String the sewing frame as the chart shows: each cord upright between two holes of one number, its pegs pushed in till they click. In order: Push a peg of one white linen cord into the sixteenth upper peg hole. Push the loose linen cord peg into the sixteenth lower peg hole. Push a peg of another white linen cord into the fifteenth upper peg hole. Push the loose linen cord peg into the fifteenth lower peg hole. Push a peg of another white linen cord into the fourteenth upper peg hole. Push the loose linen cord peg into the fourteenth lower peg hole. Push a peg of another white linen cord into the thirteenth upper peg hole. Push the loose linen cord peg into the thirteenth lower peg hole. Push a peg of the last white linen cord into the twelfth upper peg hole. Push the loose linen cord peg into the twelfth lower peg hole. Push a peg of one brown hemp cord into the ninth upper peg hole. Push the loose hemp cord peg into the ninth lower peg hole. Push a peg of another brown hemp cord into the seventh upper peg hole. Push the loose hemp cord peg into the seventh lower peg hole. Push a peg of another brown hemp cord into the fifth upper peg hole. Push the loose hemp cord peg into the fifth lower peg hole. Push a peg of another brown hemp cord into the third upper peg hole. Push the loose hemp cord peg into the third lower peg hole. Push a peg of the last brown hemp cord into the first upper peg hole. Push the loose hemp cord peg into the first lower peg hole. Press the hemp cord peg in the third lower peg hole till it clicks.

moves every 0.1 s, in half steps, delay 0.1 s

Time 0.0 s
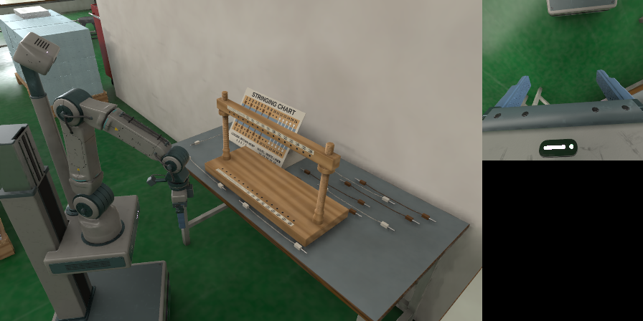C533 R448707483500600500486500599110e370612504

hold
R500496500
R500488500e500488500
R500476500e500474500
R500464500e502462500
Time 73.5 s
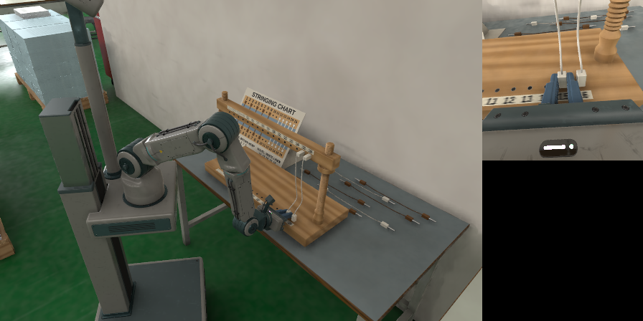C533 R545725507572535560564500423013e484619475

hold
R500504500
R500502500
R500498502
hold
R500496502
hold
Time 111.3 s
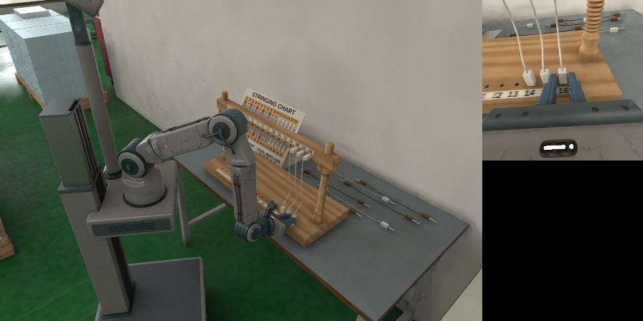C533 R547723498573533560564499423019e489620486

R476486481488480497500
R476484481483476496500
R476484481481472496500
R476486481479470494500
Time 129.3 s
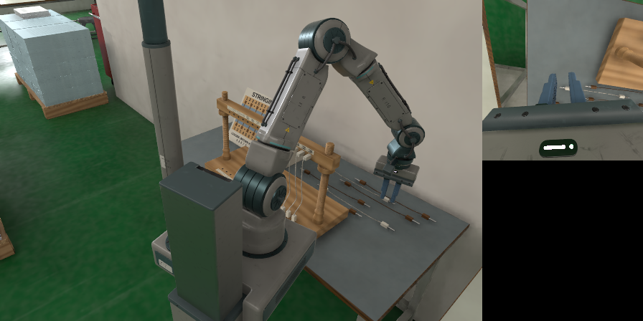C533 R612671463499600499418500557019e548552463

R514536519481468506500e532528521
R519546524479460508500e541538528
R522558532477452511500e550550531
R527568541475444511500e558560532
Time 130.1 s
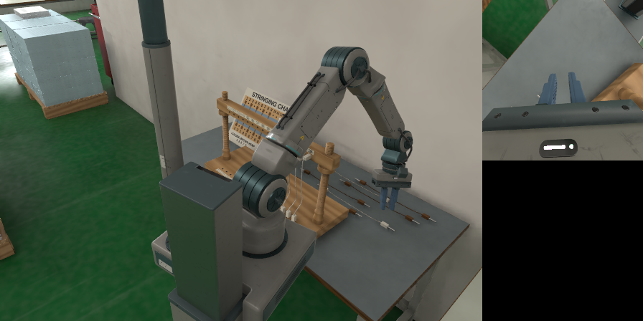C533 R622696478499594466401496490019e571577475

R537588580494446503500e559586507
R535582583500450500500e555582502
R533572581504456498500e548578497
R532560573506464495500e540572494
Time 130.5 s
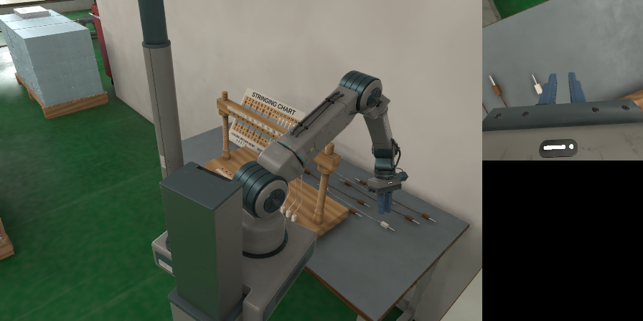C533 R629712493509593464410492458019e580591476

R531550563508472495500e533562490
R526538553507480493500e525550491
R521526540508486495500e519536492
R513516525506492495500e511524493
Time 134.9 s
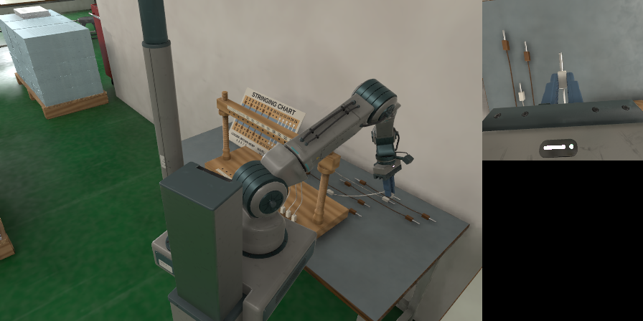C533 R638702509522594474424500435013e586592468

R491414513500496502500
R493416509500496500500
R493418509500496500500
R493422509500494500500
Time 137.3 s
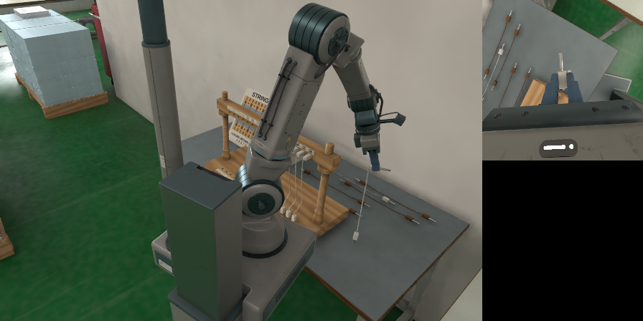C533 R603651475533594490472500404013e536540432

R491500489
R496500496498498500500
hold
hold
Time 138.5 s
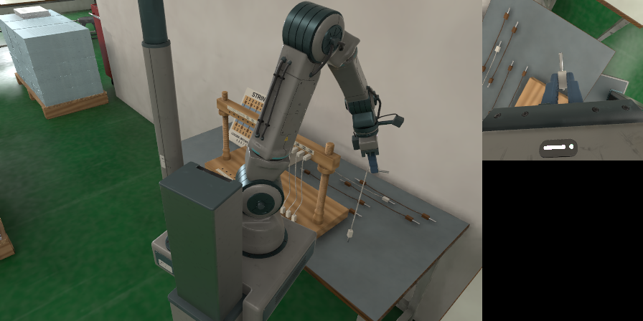C533 R602651473533594490474499404013e535539432

R497498494502500500500 B461500500
B452500501
B453500501
B463500501
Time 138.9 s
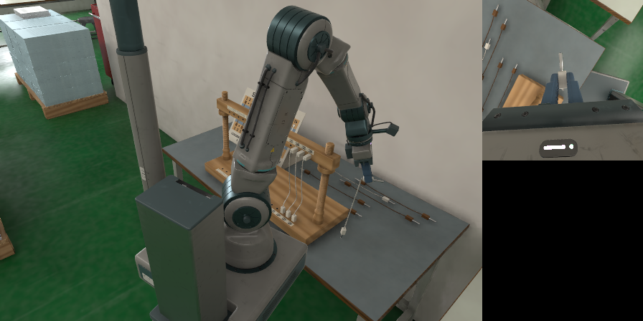C533 R592651459533594491473500404013e526539420

B479500500
hold
hold
hold
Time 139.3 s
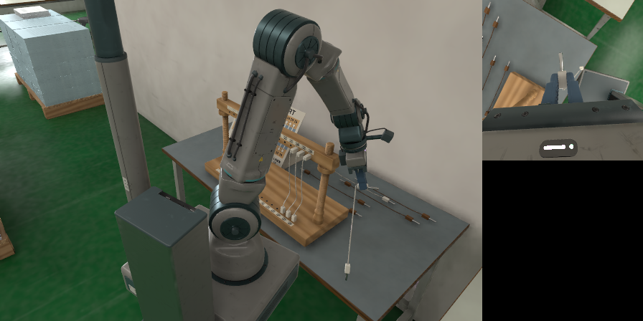C533 R588652454533594491474500404013e520539412

hold
hold
hold
hold
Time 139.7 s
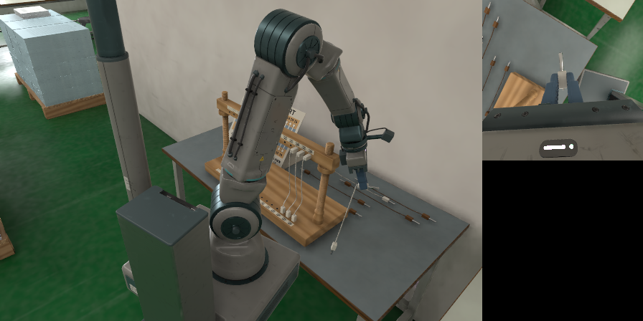C533 R588651454533594491473500404013e521539412

hold
hold
hold
hold
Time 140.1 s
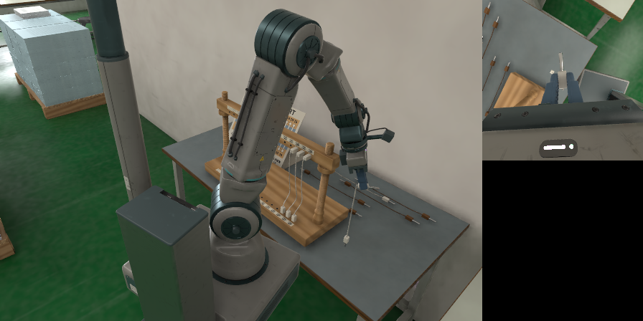C533 R588651453533594491473500404013e521539412

hold
hold
hold
hold
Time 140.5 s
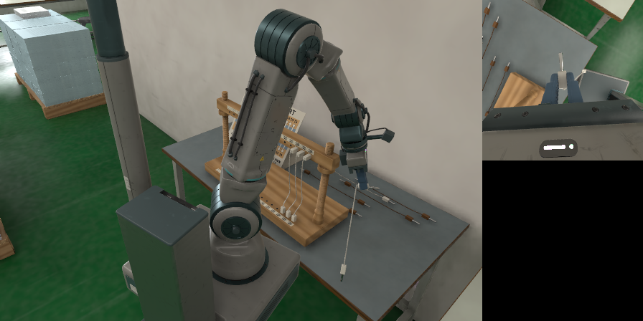C533 R588651453533594491473500404013e521539412

hold
hold
hold
hold
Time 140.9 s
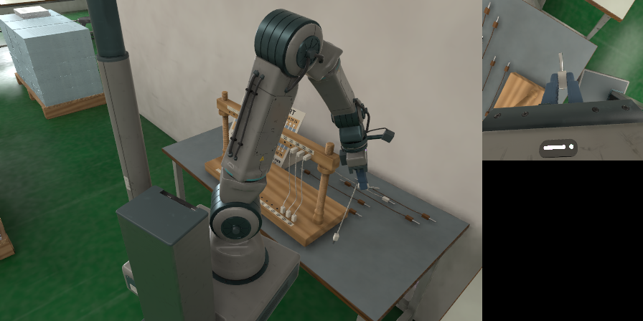C533 R588651453533594491473500404013e521539412

hold
hold
hold
hold
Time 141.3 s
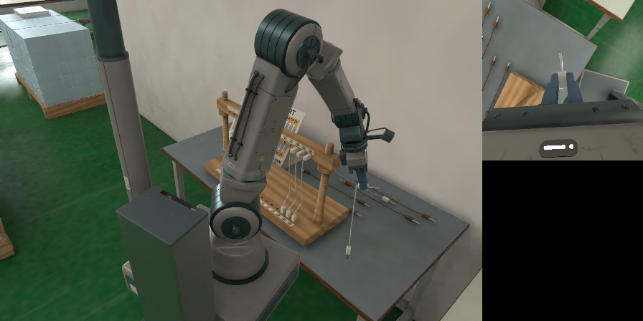C533 R588651453533594491473500404013e521539412

hold
hold
hold
hold
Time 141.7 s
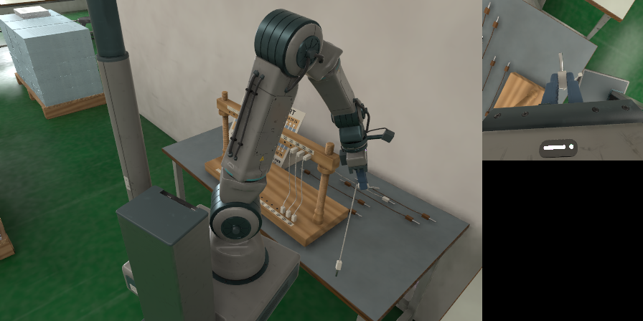C533 R588651453533594491473500404013e521539412

hold
hold
hold
hold
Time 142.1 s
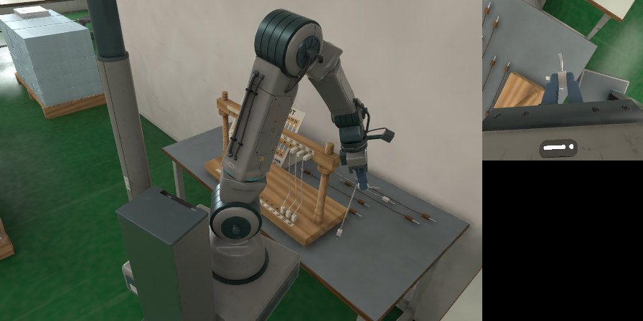C533 R588651453533594491473500404013e521539412

hold
hold
hold
hold
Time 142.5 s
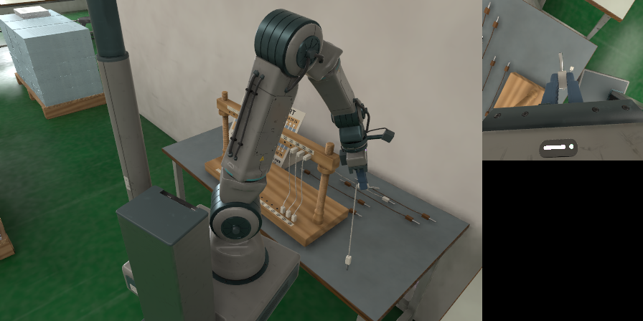C533 R588651453533594491473500404013e521539412

hold
hold
hold
hold
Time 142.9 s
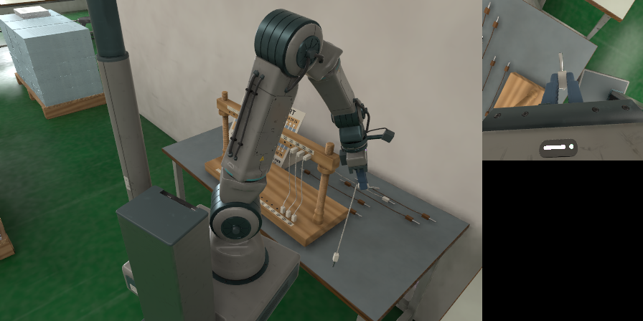C533 R588651453533594491473500404013e521539412

hold
hold
hold
hold
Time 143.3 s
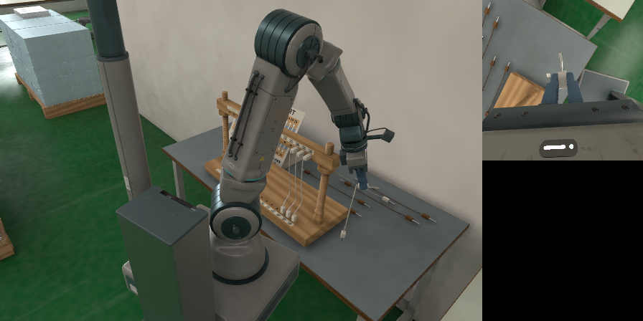C533 R588651453533594491473500404013e521539412

hold
hold
hold
hold
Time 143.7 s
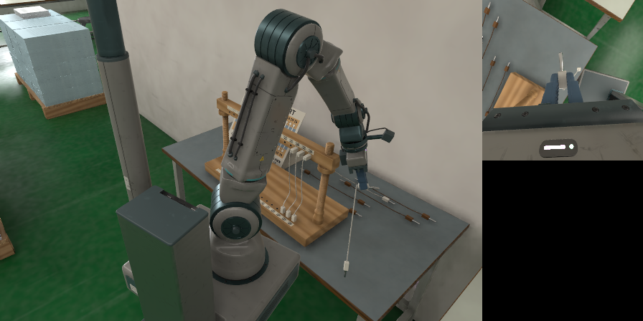C533 R588651453533594491473500404013e521539412

hold
hold
hold
hold
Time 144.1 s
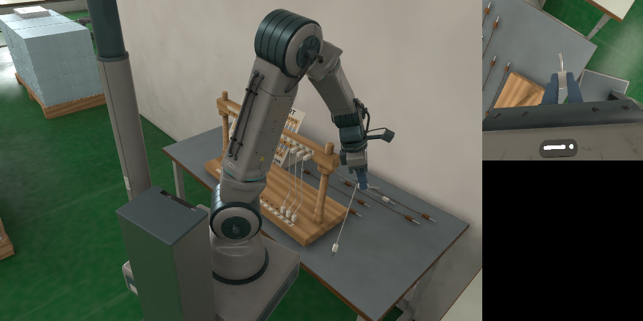C533 R588651453533594491473500404013e521539412

hold
hold
hold
hold
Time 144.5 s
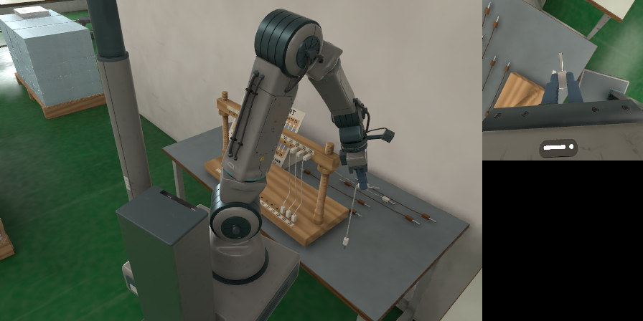C533 R588651453533594491473500404013e521539412

hold
hold
hold
hold
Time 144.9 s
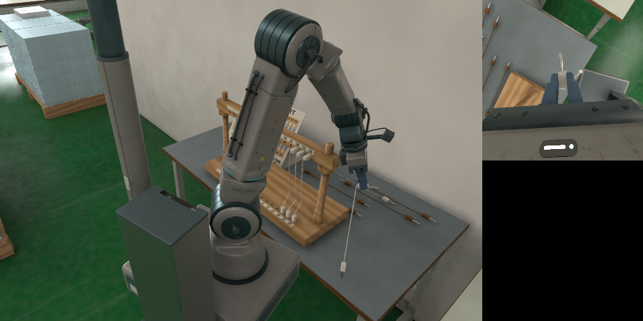C533 R588651453533594491473500404013e521539412

hold
hold
hold
hold
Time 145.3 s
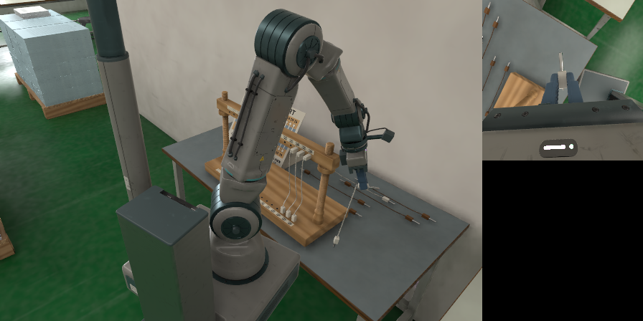C533 R588651453533594491473500404013e521539412

hold
hold
hold
hold
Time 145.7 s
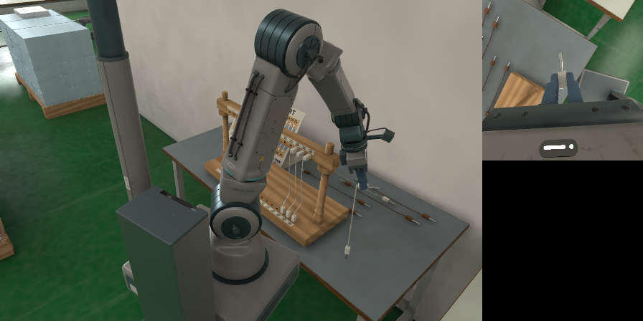C533 R588651453533594491473500404013e521539412

hold
hold
hold
hold
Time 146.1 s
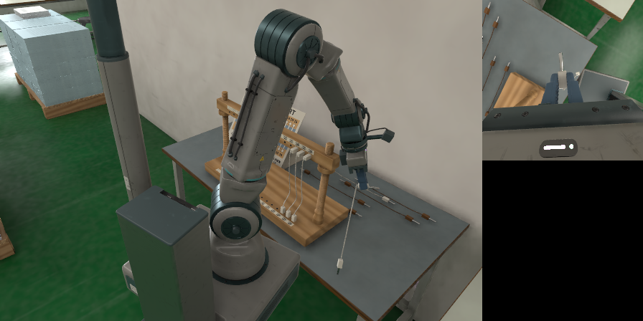C533 R588651453533594491473500404013e521539412

hold
hold
hold
hold
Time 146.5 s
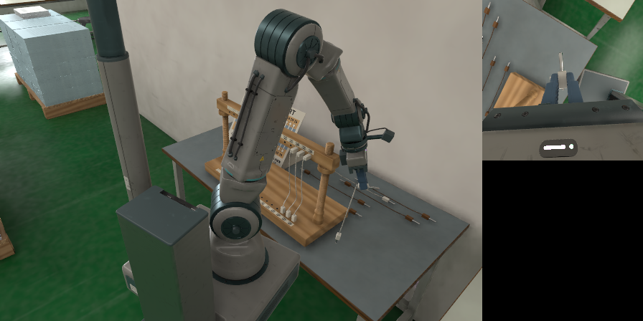C533 R588651453533594491473500404013e521539412

hold
hold
hold
hold
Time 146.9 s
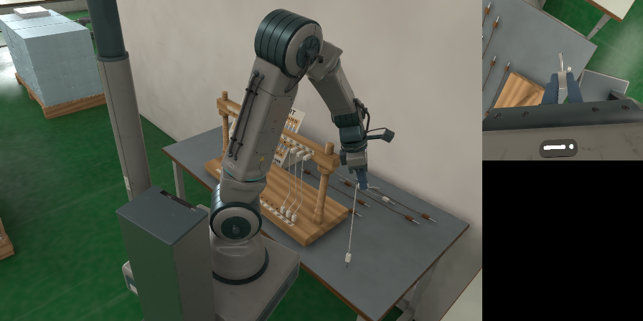C533 R588651453533594491473500404013e521539412

hold
hold
hold
hold
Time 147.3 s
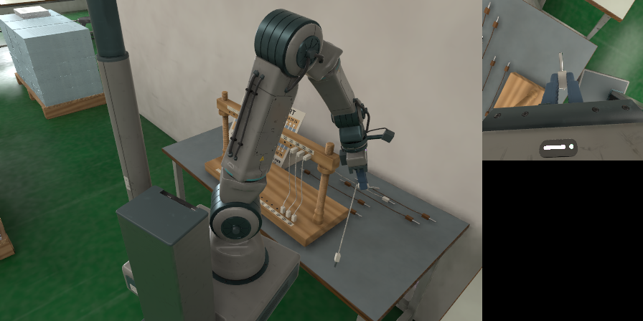C533 R588651453533594491473500404013e521539412

hold
hold
hold
hold
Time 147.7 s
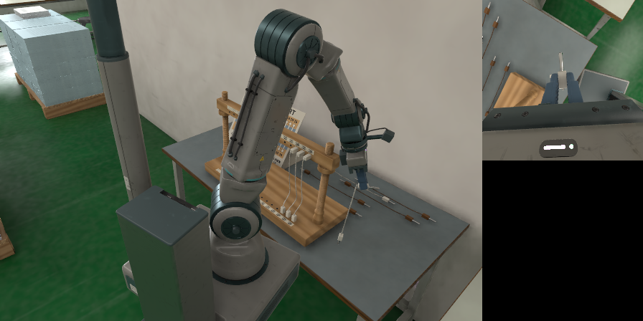C533 R588651453533594491473500404013e521539412

hold
hold
hold
hold
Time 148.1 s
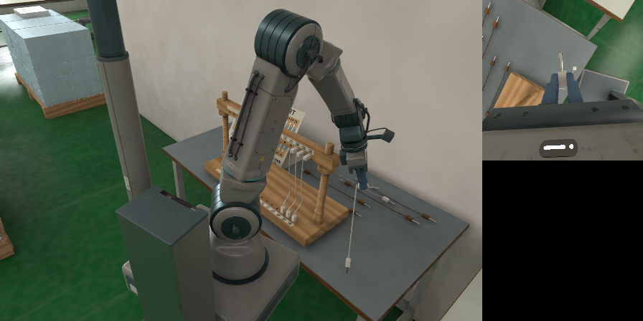C533 R588651453533594491473500404013e521539412

hold
hold
hold
hold
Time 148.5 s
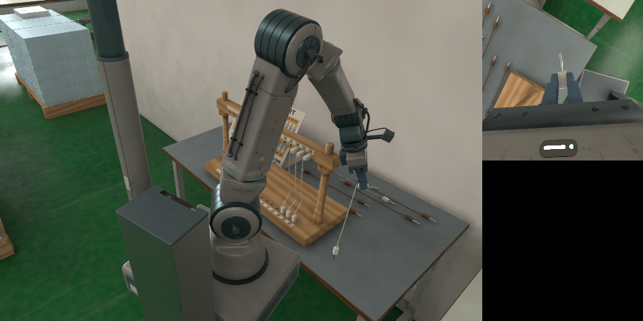C533 R588651453533594491473500404013e521539412

hold
hold
hold
hold
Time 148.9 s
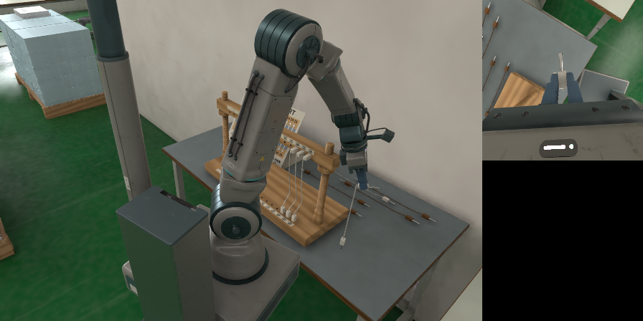C533 R588651453533594491473500404013e521539412

hold
hold
hold
hold
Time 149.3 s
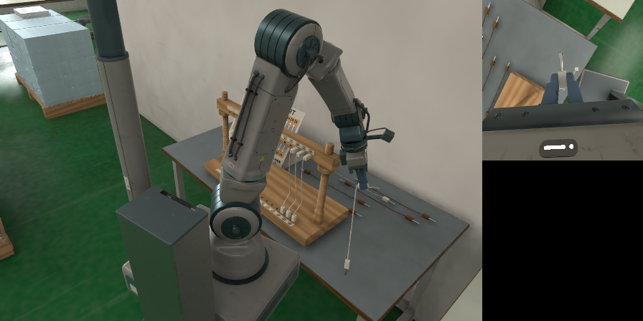C533 R588651453533594491473500404013e521539412

hold
hold
hold
hold
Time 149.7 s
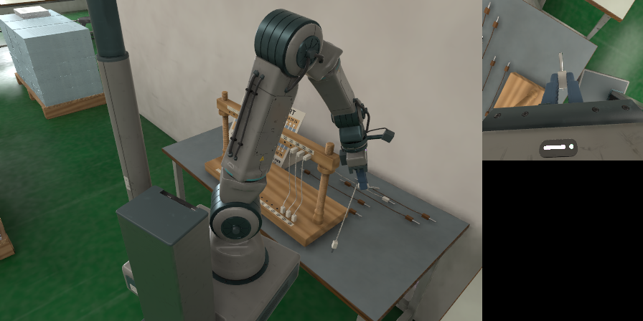C533 R588651453533594491473500404013e521539412

hold
hold
R500502500
R498506500
